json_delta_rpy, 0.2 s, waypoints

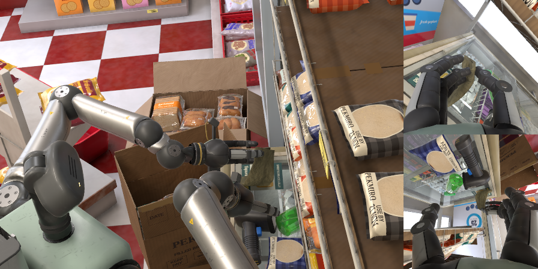R 413 -217 1007, 57 23 -79, -38 93 0, 122, tips 0 -71 145, 23 69 147, 0 69 147, -23 69 147. L 631 -53 940, 82 -49 -28, -31 -80 51, 3, tips 0 14 147, 23 -22 147, 0 -6 143, -23 -15 147. Camera -379 -1018 2109, 52 60 -61, 69 -71 -11

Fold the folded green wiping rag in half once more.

{"right": {"position": {"x": 0.0, "y": 0.1, "z": 0.0}, "thumb": {"thumb_x": 0.0, "thumb_y": 0.1, "thumb_z": 0.1}, "index": {"index_x": 0.0, "index_y": -0.1, "index_z": 0.1}, "middle": {"middle_x": 0.0, "middle_y": -0.1, "middle_z": 0.1}, "ring": {"ring_x": 0.0, "ring_y": -0.1, "ring_z": 0.1}}, "left": {"position": {"x": 1.4, "y": 3.4, "z": 9.3}, "rotation": {"roll": 4.6, "pitch": -5.0, "yaw": -4.2}, "grip": 0.00, "thumb": {"thumb_x": 0.0, "thumb_y": -5.1, "thumb_z": -1.8}, "index": {"index_x": 0.0, "index_y": 0.0, "index_z": 0.1}, "middle": {"middle_x": 0.0, "middle_y": 6.9, "middle_z": -3.0}, "ring": {"ring_x": 0.0, "ring_y": -0.2, "ring_z": 0.6}}}
